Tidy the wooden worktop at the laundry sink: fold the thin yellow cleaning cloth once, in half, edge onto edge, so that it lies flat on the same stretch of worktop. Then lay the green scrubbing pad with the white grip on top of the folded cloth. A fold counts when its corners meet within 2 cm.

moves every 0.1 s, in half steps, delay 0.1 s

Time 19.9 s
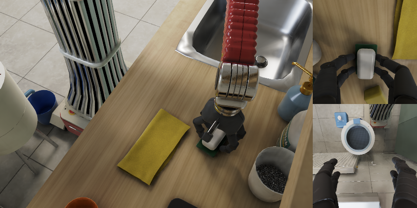C558 R301628406500600500588500453126t518426647i518574647m482574647r482426647e279581484 L535673333500600500421500561044t518529647i518470646m482470647r482530647e542598413

Lt500499499i500502499m500502499r500497499
Lt500493497i500511497m500512496r500488496
Lt500486495i500521493m500522492r500479492
Lt500482493i500527490m500527489r500472489
L500486502m500527490
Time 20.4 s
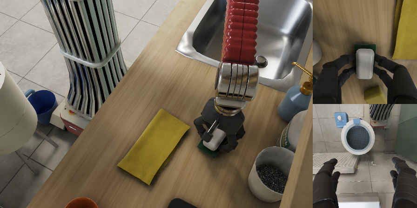C558 R301628406500600500588500453126t518426647i518574647m482574647r482426647e279581484 L535673333500600500421500561037t518525647i518472647m482472647r482528647e542598413

L502464502t500483494
L494438500
L478414499500498500500
L452418497
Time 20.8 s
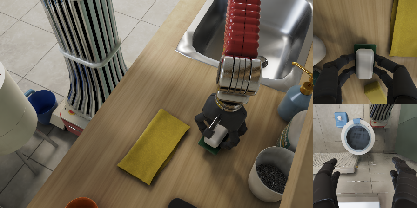C558 R301628406500600500588500453126t518426647i518574647m482574647r482426647e279581484 L535667333500600500421500561037t518525646i518472647m482472647r482527647e543597414

L424442494500498500500
L402468492500498500500
L396486492
L394500491500498500500
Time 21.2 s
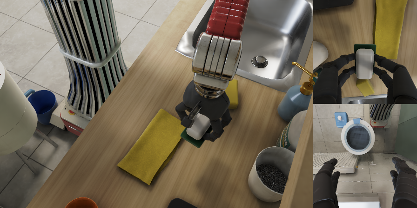C558 R301628406500600500588500453126t518426647i518574647m482574647r482426647e279581484 L520654331500600500420500559037t518525646i518472647m482472647r482527647e541599411

L392512493500496502500
L412532494
L446554497500498500500
L474564499
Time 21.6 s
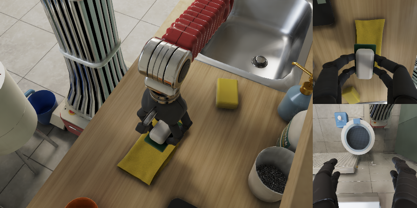C558 R301628406500600500588500453126t518426647i518574647m482574647r482426647e279581484 L499657329500600500418500558037t518525646i518472647m482472647r482527647e535609403

L492552502
L498536502
L500522502
L502512502
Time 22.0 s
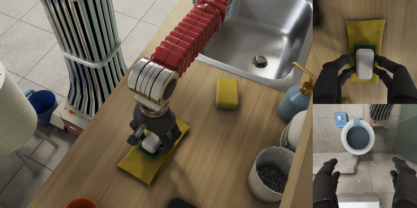C558 R301628406500600500588500453126t518426647i518574647m482574647r482426647e279581484 L496669329500600500418500557037t518525646i518472647m482472647r482527647e534613402

L502504500
hold
hold
hold
Lt500485495i500524492m500525491r500475491
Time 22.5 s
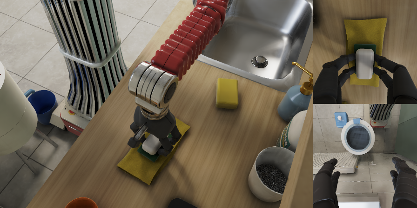C558 R301628406500600500588500453126t518426647i518574647m482574647r482426647e279581484 L496671329500600500418500557037t518525646i518472647m482472647r482527647e534613402

Lt500493498i500514496m500514496r500486496
Lt500503500i500502499m500502499r500499499
Lt500506500i500497499m500497499r500504499
Lt500506500
Lm500496500
Lt500501500m500498500
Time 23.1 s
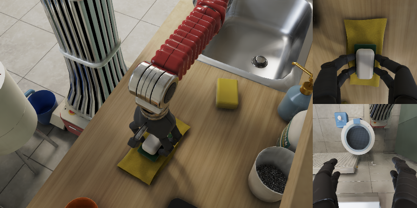C558 R301628406500600500588500453126t518426647i518574647m482574647r482426647e279581484 L496671329500600500418500557045t518531646i518470646m482470646r482530646e534613402

hold
L500488502t500504500i500496500m500496500r500504500
L500470502t500507500i500492500m500493500r500507500
L500444502t500510500i500490500m500490500r500510500
L500422502t500508500i500491500m500492500r500509500
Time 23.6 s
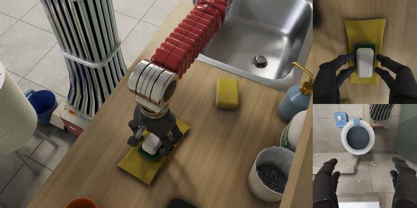C558 R301628406500600500588500453126t518426647i518574647m482574647r482426647e279581484 L496668329500600500418500557054t518535646i518466646m482465646r482534646e534612402

L500408504
L498406512
L495410524
L493418542m500499500
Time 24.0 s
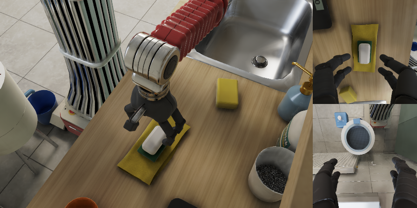C558 R301628406500600500588500453126t518426647i518574647m482574647r482426647e279581484 L495651330500600500418500557070t518543646i518457646m482458646r482543646e533610401

L489430556
L487448562
L489460556
L493474542
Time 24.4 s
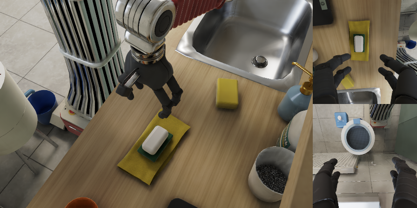C558 R301628406500600500588500453126t518426647i518574647m482574647r482426647e279581484 L493637340500600499418501557070t518543646i518457646m482457646r482543646e537604405

L495484526
L498492512
hold
hold
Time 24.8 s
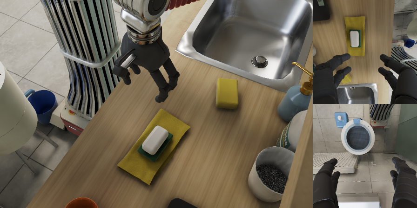C558 R301628406500600500588500453126t518426647i518574647m482574647r482426647e279581484 L492633346500600500418500557070t518543646i518457646m482457646r482543646e539601408

hold
hold
hold
hold
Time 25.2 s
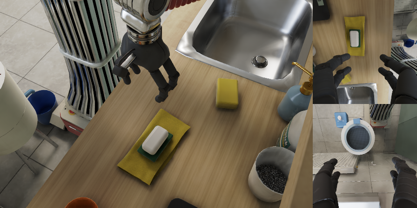C558 R301628406500600500588500453126t518426647i518574647m482574647r482426647e279581484 L492633346500600500418500557070t518543646i518457646m482457646r482543646e539601408

hold
hold
hold
hold
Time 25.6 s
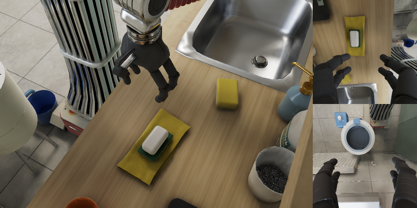C558 R301628406500600500588500453126t518426647i518574647m482574647r482426647e279581484 L492633346500600500418500557070t518543646i518457646m482457646r482543646e539601408

done
